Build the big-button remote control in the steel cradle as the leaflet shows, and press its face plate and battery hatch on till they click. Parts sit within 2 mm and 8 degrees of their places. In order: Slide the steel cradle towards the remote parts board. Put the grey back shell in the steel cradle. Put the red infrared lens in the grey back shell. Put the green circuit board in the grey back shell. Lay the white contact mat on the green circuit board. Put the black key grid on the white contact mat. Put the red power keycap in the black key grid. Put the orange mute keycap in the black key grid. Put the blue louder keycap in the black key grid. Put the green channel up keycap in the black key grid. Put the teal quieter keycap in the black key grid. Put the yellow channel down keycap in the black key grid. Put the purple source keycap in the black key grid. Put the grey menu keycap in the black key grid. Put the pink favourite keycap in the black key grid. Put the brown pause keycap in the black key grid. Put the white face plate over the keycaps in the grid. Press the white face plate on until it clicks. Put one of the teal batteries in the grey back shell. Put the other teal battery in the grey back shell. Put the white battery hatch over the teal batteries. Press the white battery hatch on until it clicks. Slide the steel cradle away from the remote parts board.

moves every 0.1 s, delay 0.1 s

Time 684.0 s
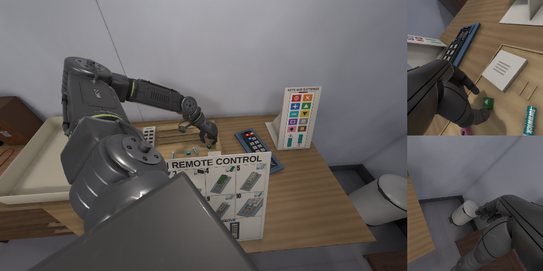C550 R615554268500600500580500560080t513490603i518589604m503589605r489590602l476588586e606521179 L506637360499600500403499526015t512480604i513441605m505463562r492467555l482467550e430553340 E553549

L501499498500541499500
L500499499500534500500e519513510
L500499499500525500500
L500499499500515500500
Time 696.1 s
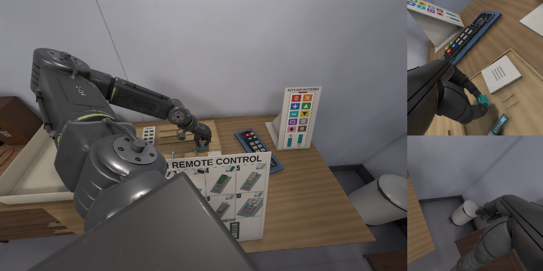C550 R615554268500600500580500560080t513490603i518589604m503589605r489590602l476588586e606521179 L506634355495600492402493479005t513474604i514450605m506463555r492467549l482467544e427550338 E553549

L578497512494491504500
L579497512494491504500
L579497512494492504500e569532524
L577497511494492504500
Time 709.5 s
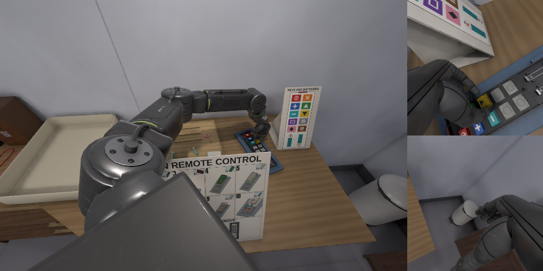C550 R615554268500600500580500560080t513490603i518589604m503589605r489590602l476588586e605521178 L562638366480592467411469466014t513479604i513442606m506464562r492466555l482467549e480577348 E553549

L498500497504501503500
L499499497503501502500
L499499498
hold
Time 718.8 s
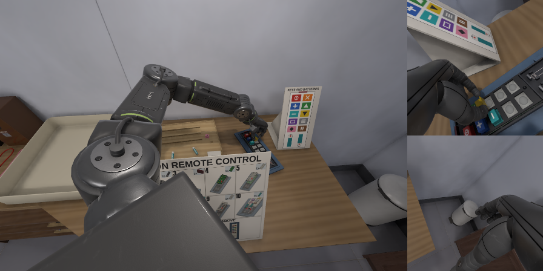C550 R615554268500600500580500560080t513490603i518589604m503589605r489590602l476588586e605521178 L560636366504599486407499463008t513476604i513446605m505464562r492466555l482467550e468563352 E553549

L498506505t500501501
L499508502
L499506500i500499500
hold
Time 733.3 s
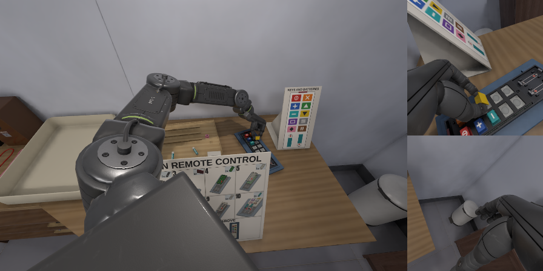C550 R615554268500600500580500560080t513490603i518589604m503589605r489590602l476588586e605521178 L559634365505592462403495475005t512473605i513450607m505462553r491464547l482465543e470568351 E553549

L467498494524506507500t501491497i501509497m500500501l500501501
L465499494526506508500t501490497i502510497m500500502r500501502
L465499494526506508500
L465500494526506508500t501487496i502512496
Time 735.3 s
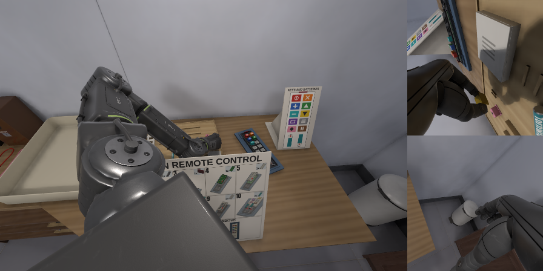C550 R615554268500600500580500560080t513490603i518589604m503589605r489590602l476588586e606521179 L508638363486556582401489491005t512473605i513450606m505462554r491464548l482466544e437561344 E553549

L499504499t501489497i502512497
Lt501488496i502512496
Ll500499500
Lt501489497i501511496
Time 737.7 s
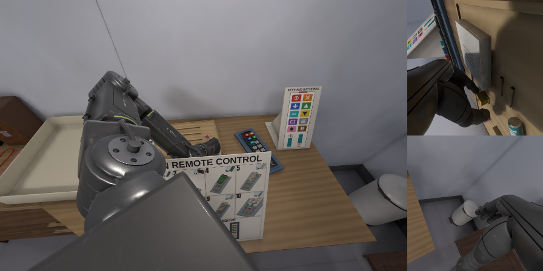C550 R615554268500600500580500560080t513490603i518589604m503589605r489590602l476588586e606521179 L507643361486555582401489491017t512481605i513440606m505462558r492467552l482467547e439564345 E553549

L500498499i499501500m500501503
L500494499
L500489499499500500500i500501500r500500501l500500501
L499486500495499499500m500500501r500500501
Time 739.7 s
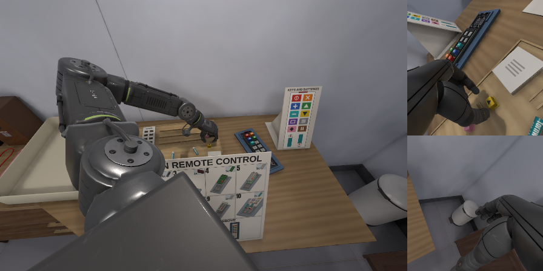C550 R615554268500600500580500560080t513490603i518589604m503589605r489590602l476588586e606521179 L507637362499600502400499497015t512480605i513441606m505464562r492466555l482467550e427552339 E553549

hold
hold
hold
L499502498500497500500
L499505497500495500500
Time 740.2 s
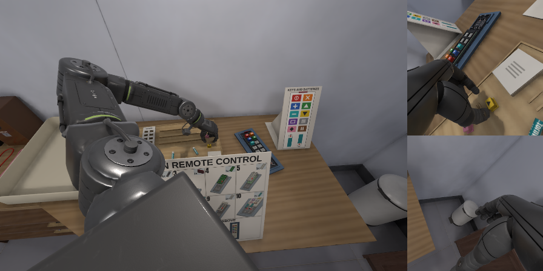C550 R615554268500600500580500560080t513490603i518589604m503589605r489590602l476588586e606521179 L507637362500600500400500497015t512480605i513441606m505464562r492466555l482467550e427552339 E553549

L499509496500495500500
L499511496500496500500
L500513497
L500512498
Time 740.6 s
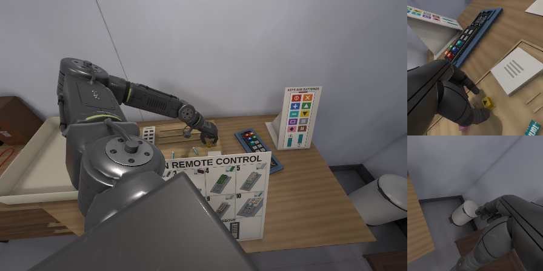C550 R615554268500600500580500560080t513490603i518589604m503589605r489590602l476588586e606521179 L507639362500600500400500492015t512480605i513441606m505464562r492466555l482467550e428553339 E553549

L500509499
L499504499t500497500i500504500
Lt500495500i500507500
L500500499t500495500
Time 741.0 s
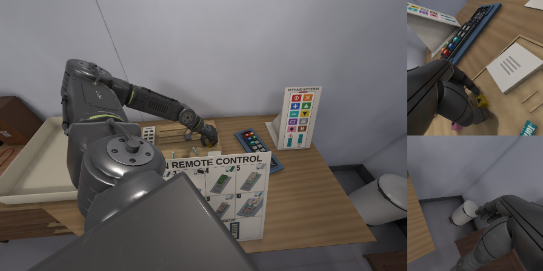C550 R615554268500600500580500560080t513490603i518589604m503589605r489590602l476588586e606521179 L507643361500600500400500491013t512479605i513443606m505464562r492466555l482467550e429554340 E553549

L500500499t500495500i500507500
Lt500495500i500506500
Lt500497500i500504500
Lt500496499i501506498
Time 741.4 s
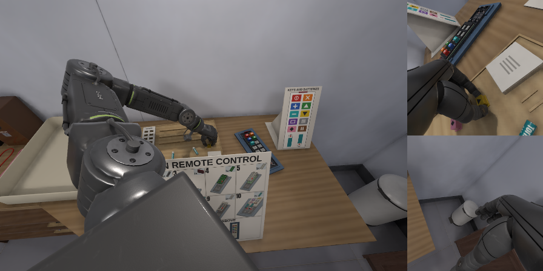C550 R615554268500600500580500560080t513490603i518589604m503589605r489590602l476588586e606521179 L507643361500600500400500491006t512475605i513449606m505463562r492466555l482467550e429554340 E553549

Lt501491497i502510496m500500498r500500498l501500499
Lt501487496i502513495m500500497l501500498
L500498499r500500497
L500490499t501486496i502513496m500500497l501500498
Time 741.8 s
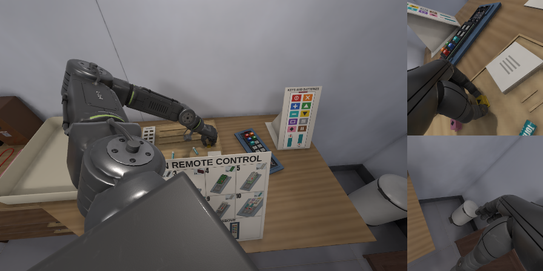C550 R615554268500600500580500560080t513490603i518589604m503589605r489590602l476588586e606521179 L507643361500600500400500491005t513474605i513450606m505463561r492466554l482467549e429554340 E553549

L502481499500499500500r500500498l500500498
L514474500499497502500m500500497r500500498
L529471501497495504500
L547477504495492507500t502487496m500500497r500500498l500500498
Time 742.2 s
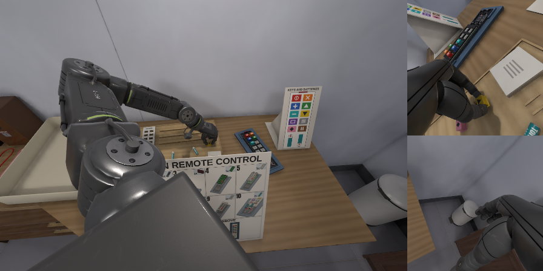C550 R615554268500600500580500560080t513490603i518589604m503589605r489590602l476588586e606521179 L508639361500600500400500490005t512474605i513450606m505463558r492466552l482467546e428553339 E553549

L561485506493490510500e549518527
L569492507492488511500
L573495506492488511500i502513495m500500498r500499498l500499498
L574496506492487511500
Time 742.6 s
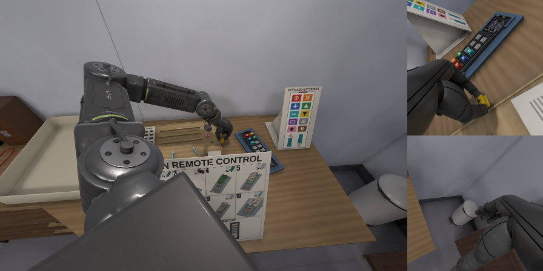C550 R615554268500600500580500560080t513490603i518589604m503589605r489590602l476588586e606521179 L524633363491599492402490482005t513474605i513450606m505463555r492466550l482467545e439557346 E553549

L574496505491487510500
L572497505491488510500
L567498504491489509500m500499499r500499499l500499500
L554502503493491507500
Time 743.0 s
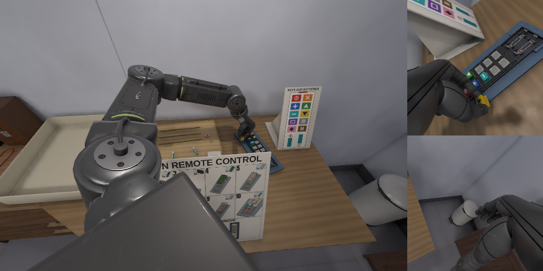C550 R615554268500600500580500560080t513490603i518589604m503589605r489590602l476588586e605521178 L546633365481596480407476471005t513474605i513450606m506463553r492465548l482466543e463563352 E553549

L539505502495493504500e548507497
L522506500498496502500e529504497
Le515502498
hold
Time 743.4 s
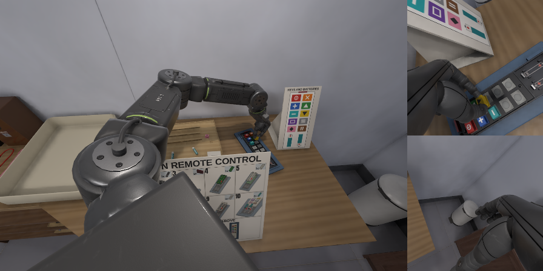C550 R615554268500600500580500560080t513490603i518589604m503589605r489590602l476588586e605521178 L561634365477593471412468465005t513474605i513450606m506462553r492464547l482465543e480565351 E553549

hold
hold
L500500499500500499500
L500500500499500499500
L500500500497500498500
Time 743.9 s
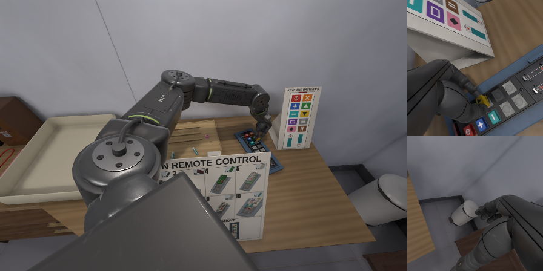C550 R615554268500600500580500560080t513490603i518589604m503589605r489590602l476588586e605521178 L561634365477593472412468465005t513474605i513450606m506462553r492464547l482465543e481566351 E553549

L500501500496500497500
L501503500496500497500
L500506500497501497500
L500508499
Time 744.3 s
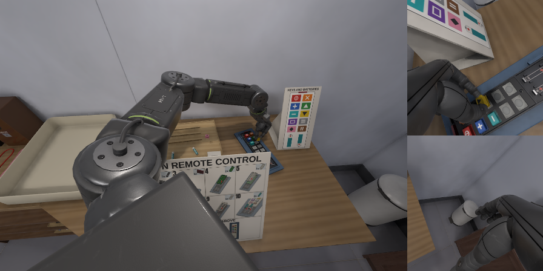C550 R615554268500600500580500560080t513490603i518589604m503589605r489590602l476588586e605521178 L562635365479593468411469466005t513474605i513450606m506462553r492464547l482465543e481567351 E553549

L500509499499500499500
L500507500
L500504501t501490497i502510497
L500502501t500497499i500503499
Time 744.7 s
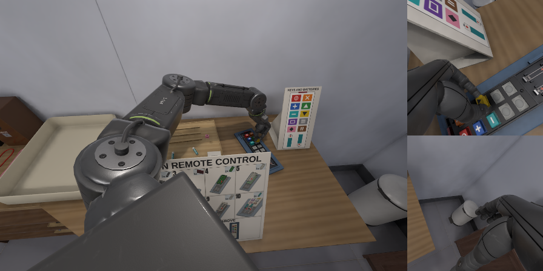C550 R615554268500600500580500560080t513490603i518589604m503589605r489590602l476588586e605521178 L562638365481592467411469467005t513474605i513450606m506462553r492464547l482465543e481568351 E553549

L500501501t500502500i500498500
Lt500505501i499495501m500500501
Lt500504500i499494500r500500501l500500501
Lt500506500i499492500m500501504r500501503l501501503
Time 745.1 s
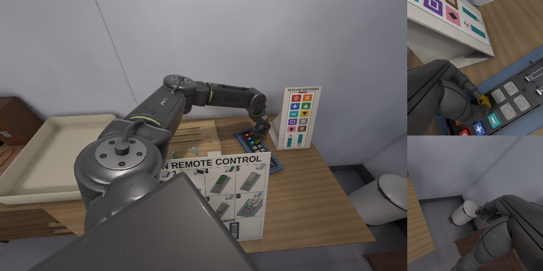C550 R615554268500600500580500560080t513490603i518589604m503589605r489590602l476588586e605521178 L562638366481592467411469467007t513475605i513450606m506462553r492464547l481465543e482569350 E553549

Lt500504500m499500505r500501504l501502504
Lm499500505r500501505l501502505
Lm500500502r500500502l500501503
Lm500500502r500500502l500501502
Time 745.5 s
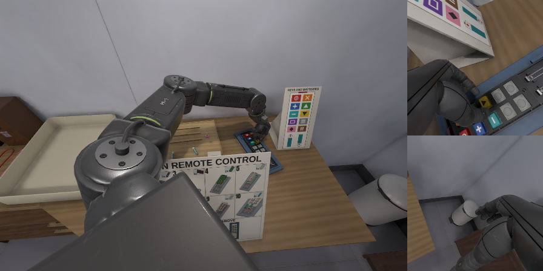C550 R615554268500600500580500560080t513490603i518589604m503589605r489590602l476588586e605521178 L562638366481592467411469467015t513480605i513442606m505462558r492466551l482467547e482569350 E553549

Lm500500502r500500502l500500502
L499495499
L499486499m500500502
L489480497501501499500r500500501
L472479494502502499500
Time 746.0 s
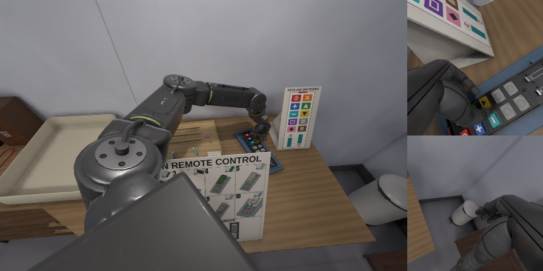C550 R615554268500600500580500560080t513490603i518589604m503589605r489590602l476588586e605521178 L562637366481592467411469467015t513480605i513442606m505463561r492466554l482467550e480568351 E553549

L454483491504503498500m500500501
L439490488505503497500e436484501
L431496486505504496500
L427499485505504496500m500501501
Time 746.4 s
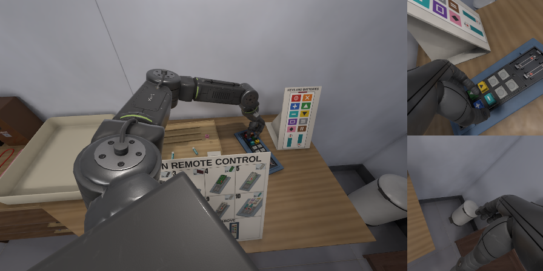C550 R615554268500600500580500560080t513490603i518589604m503589605r489590602l476588586e605521178 L551632364482594471410472467015t513480605i513442606m505463562r492466555l482467550e468564352 E553549

L426501485505505496500
L426501485506505497500
L426502485506505497500
L426501485505504496500
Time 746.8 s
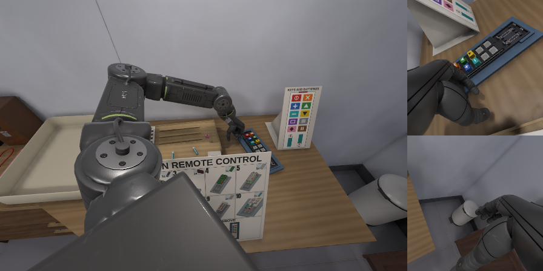C550 R615554268500600500580500560080t513490603i518589604m503589605r489590602l476588586e605521178 L527632360486597479407480470015t513480605i513442606m505464563r492466555l482467550e441558346 E553549

L425502484505504496500
L425502484505505496500
L425501485505505496500
L426501485505505496500e454474457
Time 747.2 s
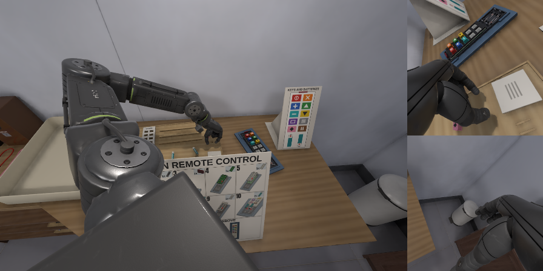C550 R615554268500600500580500560080t513490603i518589604m503589605r489590602l476588586e606521178 L507633357489598485405485473015t513480605i513442606m505464563r492466555l482467550e427552338 E553549

L426501485505504496500
L426502485506504496500
L425502486506504496500
L425502486506504496500
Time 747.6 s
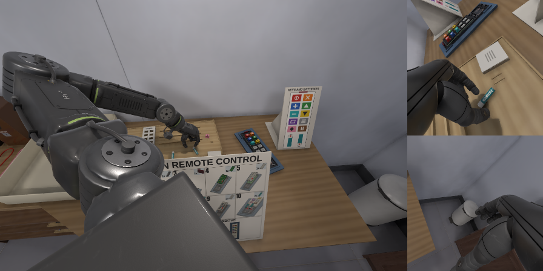C550 R615554268500600500580500560080t513490603i518589604m503589605r489590602l476588586e606521179 L485633353493599491403491477015t513480605i513442606m505464563r492466555l482467550e413543325 E553549

L427501486505504495500
L430502486505505495500
L440505487504504496500
L456509489503503497500
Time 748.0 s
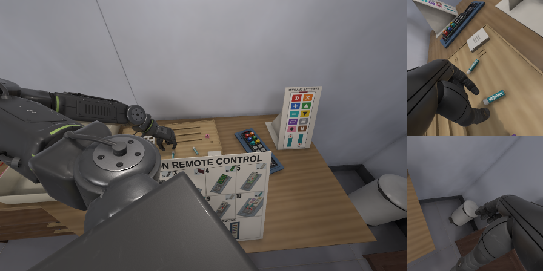C550 R615554268500600500580500560080t513490603i518589604m503589605r489590602l476588586e606521179 L462634349497600497402497481015t513480605i513442606m505464563r492466555l482467550e401544305 E553549

L472509492502502498500
hold
L493503498
hold
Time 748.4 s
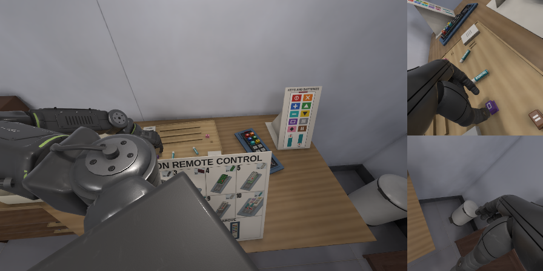C550 R615554268500600500580500560080t513490603i518589604m503589605r489590602l476588586e606521179 L451636347500600500401500484015t513480605i513442606m505464563r492466555l482467550e398549294 E553549

hold
hold
hold
L500506499500501500500
L500512499
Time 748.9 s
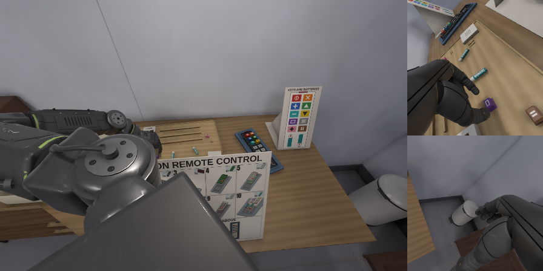C550 R615554268500600500580500560080t513490603i518589604m503589605r489590602l476588586e606521179 L450637347500600500401500484015t513480605i513442606m505464563r492466555l482467550e398549294 E553549

L500516499
L500516500500501500500
L500511499
Lt500496500i500504500
